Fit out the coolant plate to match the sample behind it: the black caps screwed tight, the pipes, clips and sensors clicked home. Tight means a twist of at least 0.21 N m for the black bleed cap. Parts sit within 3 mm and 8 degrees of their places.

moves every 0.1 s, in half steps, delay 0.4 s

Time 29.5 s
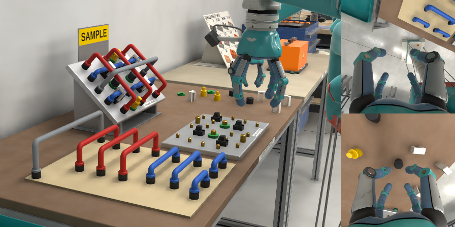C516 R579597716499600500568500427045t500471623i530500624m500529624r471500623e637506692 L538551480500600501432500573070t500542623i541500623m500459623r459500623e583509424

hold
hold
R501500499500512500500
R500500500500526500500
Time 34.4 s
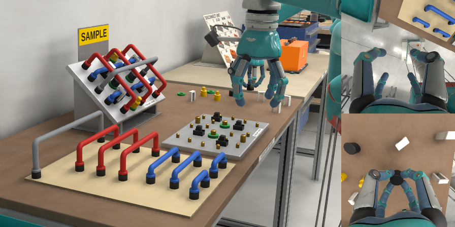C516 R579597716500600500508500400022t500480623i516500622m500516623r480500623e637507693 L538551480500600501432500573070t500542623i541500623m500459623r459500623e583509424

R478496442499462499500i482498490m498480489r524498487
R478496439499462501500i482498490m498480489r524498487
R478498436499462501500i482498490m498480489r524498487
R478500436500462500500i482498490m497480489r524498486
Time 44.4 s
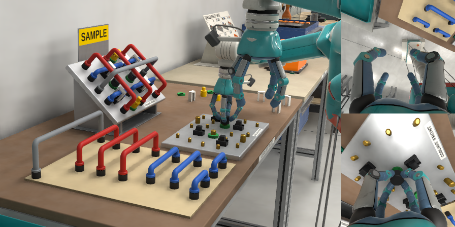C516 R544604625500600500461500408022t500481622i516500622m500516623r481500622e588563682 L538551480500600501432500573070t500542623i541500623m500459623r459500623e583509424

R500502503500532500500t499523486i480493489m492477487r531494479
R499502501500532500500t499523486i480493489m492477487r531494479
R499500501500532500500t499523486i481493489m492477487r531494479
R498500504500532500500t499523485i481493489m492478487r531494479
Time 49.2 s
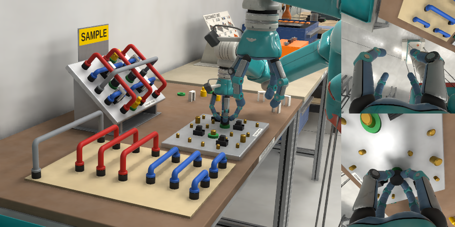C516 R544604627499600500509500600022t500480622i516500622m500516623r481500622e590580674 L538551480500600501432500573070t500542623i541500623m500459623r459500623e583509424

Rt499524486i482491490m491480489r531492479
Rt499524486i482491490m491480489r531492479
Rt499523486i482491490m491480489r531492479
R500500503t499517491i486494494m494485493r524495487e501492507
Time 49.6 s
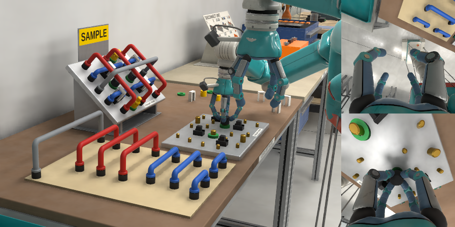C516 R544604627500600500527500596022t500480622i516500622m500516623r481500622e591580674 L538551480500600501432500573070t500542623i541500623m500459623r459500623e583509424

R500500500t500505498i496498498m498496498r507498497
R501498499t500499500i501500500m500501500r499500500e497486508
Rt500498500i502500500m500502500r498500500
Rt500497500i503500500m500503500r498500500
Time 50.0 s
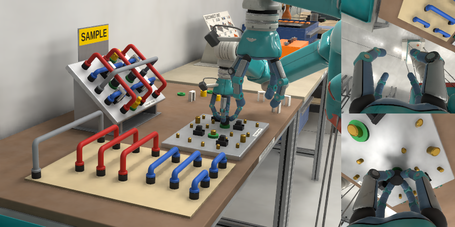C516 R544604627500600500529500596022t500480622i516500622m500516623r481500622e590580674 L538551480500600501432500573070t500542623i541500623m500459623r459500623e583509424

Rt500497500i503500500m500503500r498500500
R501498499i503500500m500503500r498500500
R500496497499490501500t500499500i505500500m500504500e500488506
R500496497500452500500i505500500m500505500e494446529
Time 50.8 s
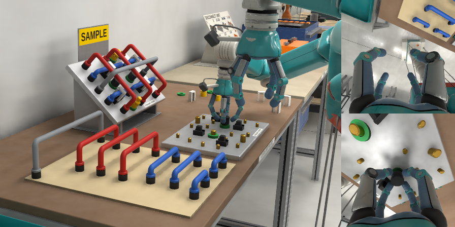C516 R544605626500600500514500599033t500476622i523500622m500522623r476500623e589573678 L538551480500600501432500573070t500542623i541500623m500459623r459500623e583509424

R501496501499396499500
R501496501500396500500
R500496500500396500500
R500496500500396500500
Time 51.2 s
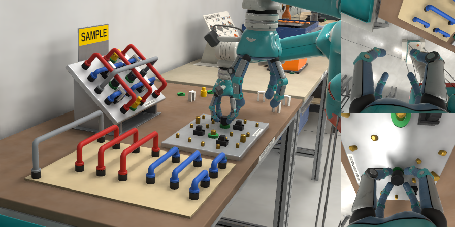C516 R544605626500600500451500587037t500475623i526500623m500525623r475500623e588561683 L538551480500600501432500573070t500542623i541500623m500459623r459500623e583509424

R501496499500396500500
R503496500500396500500
R503498500500396500500
R501498499500396500500
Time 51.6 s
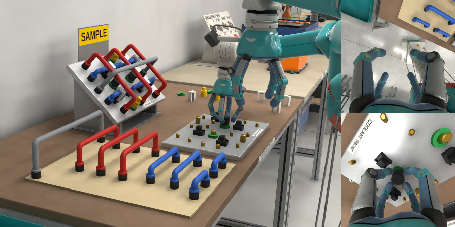C516 R544605626500600500404500529038t500474623i526500623m500526623r475500623e588558683 L538551480500600501432500573070t500542623i541500623m500459623r459500623e583509424

R501496499501396499500
R501496501501396499500
R501496501499396499500
R501496501499396499500
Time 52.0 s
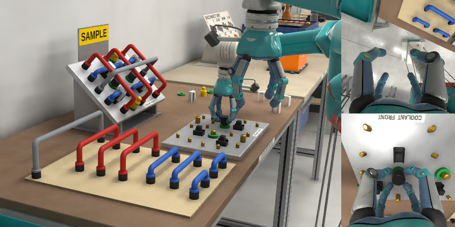C516 R544605626500600500411500454038t500474623i526500623m500526623r475500623e587556684 L538551480500600501432500573070t500542623i541500623m500459623r459500623e583509424

R501496501500396500500
R501496499500396500500
R501496499500396500500
R503496500500396500500
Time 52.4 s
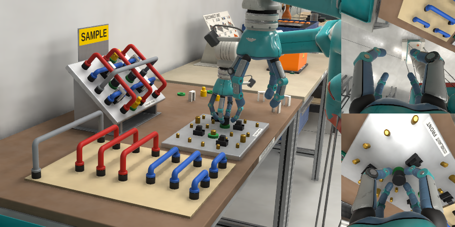C516 R544605626501600501468501405038t500474623i526500623m500526623r475500623e587554684 L538551480500600501432500573070t500542623i541500623m500459623r459500623e583509424

R503496500500396500500
R501496499500396500500
R501496499500396500500
R501496501500396500500e499484501
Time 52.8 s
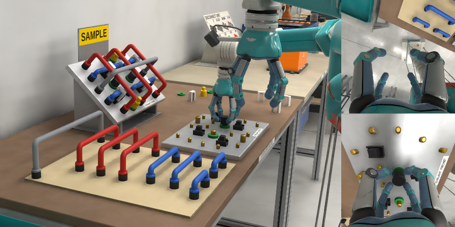C516 R544605626500600501543501409038t500474623i526500623m500526623r475500623e587552684 L538551480500600501432500573070t500542623i541500623m500459623r459500623e583509424

R501496501500396500500
R501496499500396500500
R501496499500396500500
R500498500500396500500
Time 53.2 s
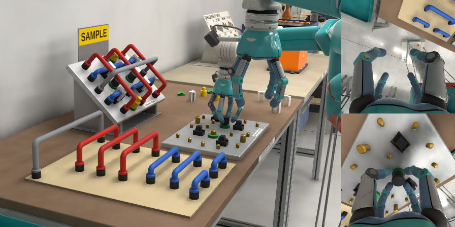C516 R544605626500600501593501464038t500474623i526500623m500526623r475500623e587550685 L538551480500600501432500573070t500542623i541500623m500459623r459500623e583509424

R501496501500404500500
R503496500500442500500
hold
hold
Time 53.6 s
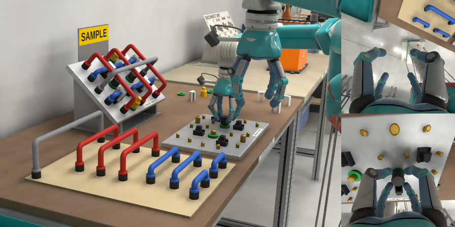C516 R544605626499600500588500548038t500474623i526500623m500526623r475500623e586547685 L538551480500600501432500573070t500542623i541500623m500459623r459500623e583509424

R500496500
R499496499500500500500
R500496497t500505500i495500500m500496500r505500500
Rm500495500r506500500
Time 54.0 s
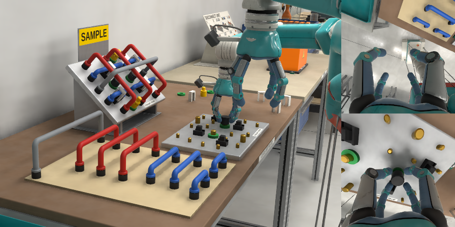C516 R544605626499600500573500569038t500474623i526500623m500526623r475500623e586547685 L538551480500600501432500573070t500542623i541500623m500459623r459500623e583509424

Rt500506500i494500500m500495500r506500500
Rt500506500i494500500m500495500r506500500
Rt500506500i494500500m500495500r502500500
Rt500502500i494500500m500499500r501500499
Rt500505497i492500496m500492496r509500496
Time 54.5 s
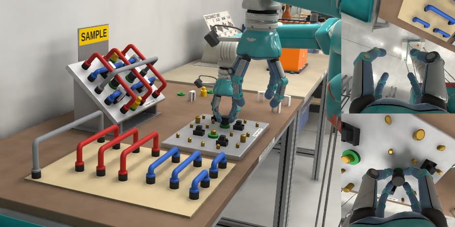C516 R544605626500600500573500569032t500478623i523500623m500523623r478500624e586547685 L538551480500600501432500573070t500542623i541500623m500459623r459500623e583509424

Rt500514492i481500489m500480489r522500488
Rt500517490i477500485m500475486r526500485
Ri478500487m500477487r525500486
Rt500515492m500477488
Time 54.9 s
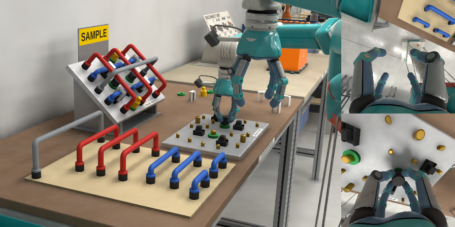C516 R544604626500600500573500569026t500482624i518500624m500521624r479500624e586547685 L538551480500600501432500573070t500542623i541500623m500459623r459500623e583509424

Ri480500489
Rt500516491i477500486m500475485r527500484
Rt500518490i474500484m499472483r530500482
Rt500520488i472500481m499469480r532500479
R503492500500502500500m499469480
R503494500500516500500m499469480
R503496500500532500500m499470480
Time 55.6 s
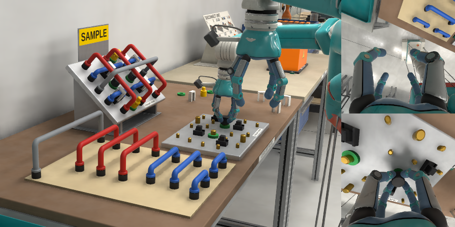C516 R544605626500600500573500569021t500484622i516500622m500519622r482500623e586547685 L538551480500600501432500573070t500542623i541500623m500459623r459500623e583509424

R503496500500540500500
R503498500500542500500
R503500500500542500500
R504502502500540500500i473501482m499470481r532501479
R503504500500540500500i473501482m499470481r532501479
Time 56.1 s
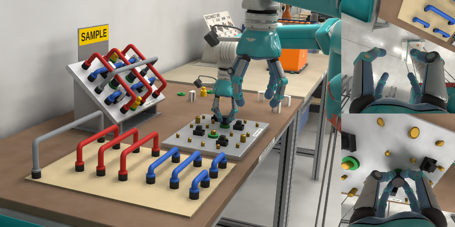C516 R544605626500600500584500554021t500485622i516500622m500519622r482500623e586548685 L538551480500600501432500573070t500542623i541500623m500459623r459500623e583509424

R503502500501540501500i473501482m499470481r531501480
R504502502501540501500i473501482m498470481r532501479
R503502500500540500500i473501482m498470481r531501480
R503502500500540500500i473501482m498470481r531501480
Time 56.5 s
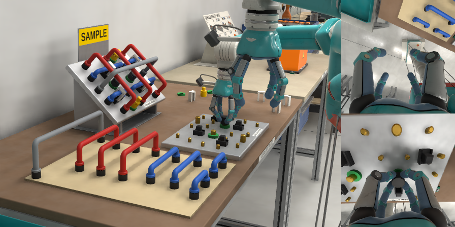C516 R544605626500600500596500530021t500485622i515500622m500519622r482500623e586548685 L538551480500600501432500573070t500542623i541500623m500459623r459500623e583509424

R504502499500540500500i473501482m498470481r531501480
R504500499500540500500i473501482m498470481r531501480
R504500499501540499500i473501482m498470481r531501480
R504502499501540499500i473501482m498470481r532501480
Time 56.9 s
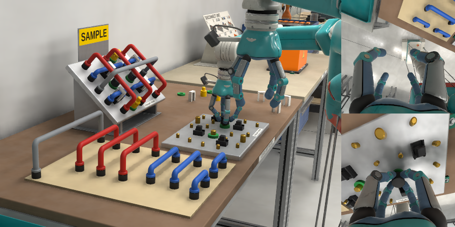C516 R544605626500600500600500497021t500485622i515500622m500519622r482500623e587549685 L538551480500600501432500573070t500542623i541500623m500459623r459500623e583509424

R504502499500540500500i473501482m498470481r531501480
R504502499500540500500i473502482m498470481r531502480
R504500499500540500500t499519489i473502482m497470481r531502480
R504502499500540500500t499519489i473502483m497470481r531502480
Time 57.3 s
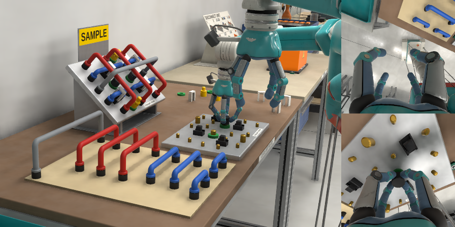C516 R544605626500600500594500467021t500485622i515500622m500519622r482500623e587550685 L538551480500600501432500573070t500542623i541500623m500459623r459500623e583509424

R504502499500540500500i473502482m497470480r531502479
R504500499501540499500t499519489i474502483m497470481r531502480
R504500499501540499500t499519489i474502483m497470481r532502480
R504502499500540500500t499519489i474502483m497470481r532502480
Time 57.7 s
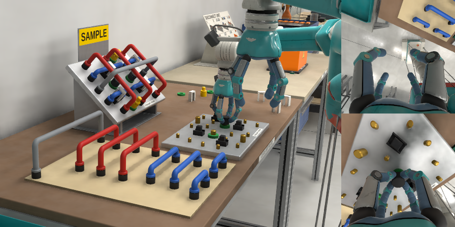C516 R544605627500600500581500441020t500485622i515500622m500519622r482500623e587551685 L538551480500600501432500573070t500542623i541500623m500459623r459500623e583509424

R504502499500540500500t499519489i474502483m497470481r532502480
R504502499501540499500t499518489i474502483m497470481r532502480
R504502499501540499500t499518489i474502483m497470481r532502480
R504502499500540500500t499518489i474502483m497470481r532502480
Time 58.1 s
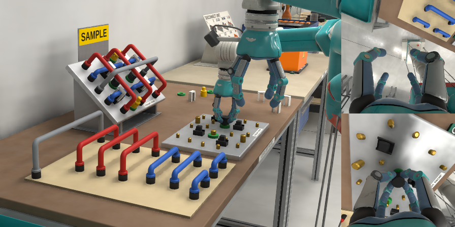C516 R544605627500600500559500420020t500485622i515500622m500519622r482500623e587552685 L538551480500600501432500573070t500542623i541500623m500459623r459500623e583509424

R503502500500540500500t499518489i474502483m497470480r532502479
R503500500500540497500t499518489i474502483m497470480r532502479
R503502497500542497500t499518489i474502483m496470480r532502479
R503502497500542500500t499518489i474502483m496470480r532502479
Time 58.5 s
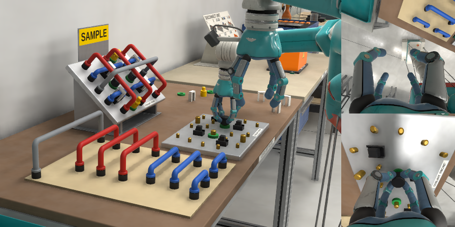C516 R545605627500600500533500406020t500485622i515500622m500519622r482500623e588552685 L538551480500600501432500573070t500542623i541500623m500459623r459500623e583509424

R503502500500540500500t499518489i474502483m496470480r532502479
R503502500500540497500t499518489i475502483m496470480r532502479
R501500499500540497500t499518489i475503483m496470480r532502479
R501500499500540500500t499518489i475503483m496470480r532502479
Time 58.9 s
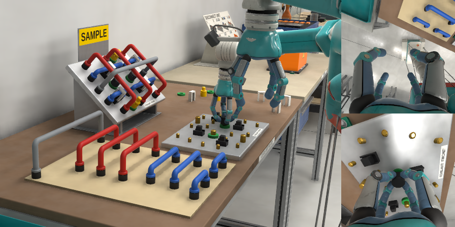C516 R545605627500600500503500400020t500485622i515500622m500519622r482500623e588553685 L538551480500600501432500573070t500542623i541500623m500459623r459500623e583509424

R503502500500540500500t499518489i475503483m496470480r532502479
R501502499500540500500t499518489i475503483m496470480r532503479
R501500499501540499500t499518489i475503484m496470480r532503479
R501502499499540499500t499518489i475503484m496470480r532503479
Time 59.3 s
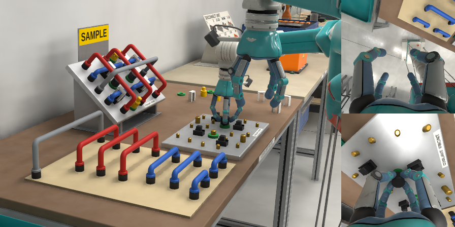C516 R545606626500600500477500403020t500485622i515500622m500519622r482500623e588554685 L538551480500600501432500573070t500542623i541500623m500459623r459500623e583509424

R501502499499538499500t499518489i475503484m496470480r532503479
R503502500500524500500t499518489i475503484m496470480r532503479
Rt499517489i475503484m496470480r532503479
Rt499517489i476503484m496470480r532503479
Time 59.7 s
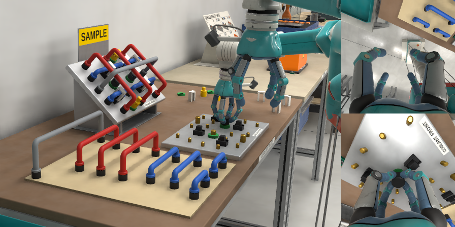C516 R545606626500600500446500416020t500485622i515500622m500519622r482500623e588555684 L538551480500600501432500573070t500542623i541500623m500459623r459500623e583509424

Rt499517490i476503484m496470480r532503479
R501500499499502499500t499517490i476503485m496470480r532503479
R501502499499510499500t499517490i476503485m496470480r532503479
R501502499499520499500t499517490i476503485m495470480r532503479
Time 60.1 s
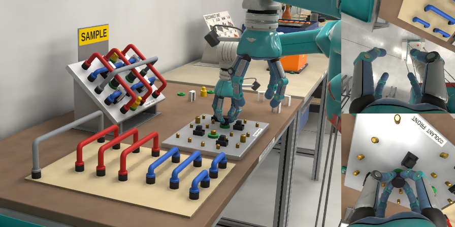C516 R545606626500600500438500422020t500485622i515500622m500519622r482500623e588556684 L538551480500600501432500573070t500542623i541500623m500459623r459500623e583509424

R501502499501526499500t499517490i476503485m495470480r532503479
R501502499501526499500t499517490i476503485m495470480r532503479
R501502499500526500500t499517490i476503485m495470480r532503479
R501500499499526499500t499517490i476503485m495470480r532503479
R501500499499526499500t499517490i476503485m495470480r532503479
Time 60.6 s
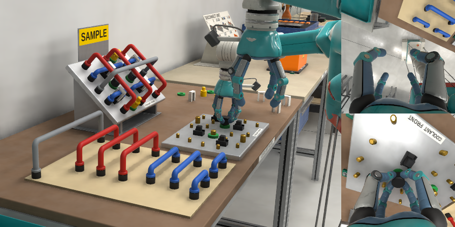C516 R545606626500600500432500427020t500485622i515500622m500519622r482500623e588556684 L538551480500600501432500573070t500542623i541500623m500459623r459500623e583509424

R501502499499526499500t499517490i477503485m495469480r532503479
R501502499500528500500t499517490i477504485m495470480r532503479
R501500499500528500500t499517491i477504486m495470480r532503479
R501500499499526499500t499517491i477504486m495469480r532503479
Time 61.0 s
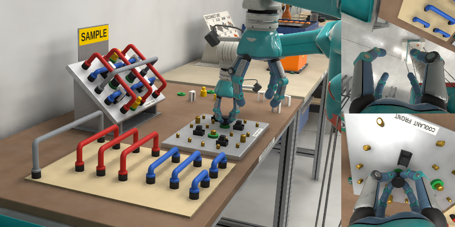C516 R545606626500600500419500442020t500485622i515500622m500519622r482500623e588557684 L538551480500600501432500573070t500542623i541500623m500459623r459500623e583509424

R501502499499526499500t499517491i477504486m495469480r532503479
R501502499500526500500t499517490i477504486m495469480r532503479
R501502499500526500500t499517490i477504486m495469480r532503479
R501502499499526499500t499517490i477504486m495469480r532503479
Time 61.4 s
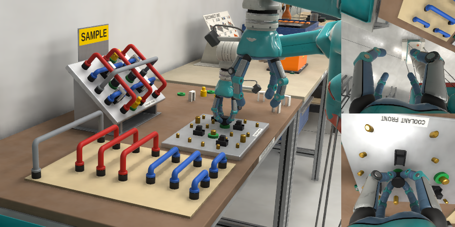C516 R545606626500600500408500462020t500485622i515500622m500519622r482500623e588558684 L538551480500600501432500573070t500542623i541500623m500459623r459500623e583509424

R501502499499528499500t499517490i477504486m495469480r532504479
R503502500500526500500t499517490i477504486m495469480r532504479
R503500500500526500500t499517490i477504486m494469480r532504479
R500502500500526500500t499516490i477504486m494469479r532504478
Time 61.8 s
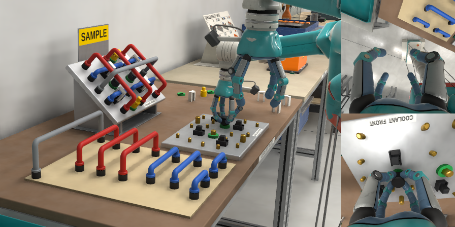C516 R545606626500600500402500478020t500485622i515500622m500519622r482500623e588558684 L538551480500600501432500573070t500542623i541500623m500459623r459500623e583509424

R500502500497528500500t499516490i478504486m494469479r532504478
R501500501499528501500t499516490i478504486m494469479r532504478
R500500500500526500500t499516491i478504487m494469480r532504479
R500502500500526500500t499516491i478504487m494469480r532504479
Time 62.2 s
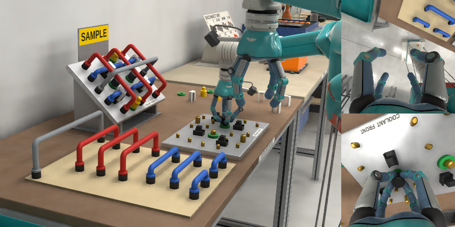C516 R545606626500600500400500498020t500485622i515500622m500519622r482500623e588559683 L538551480500600501432500573070t500542623i541500623m500459623r459500623e583509424

R500502500500526500500t499516491i478504487m494469480r532504479
R500500500500526500500t499516491i478504487m494469480r532504479
R500500500499526499500t499516491i478504487m494469480r532504479
R501502501499528499500t499516491i478504487m494469479r532504479
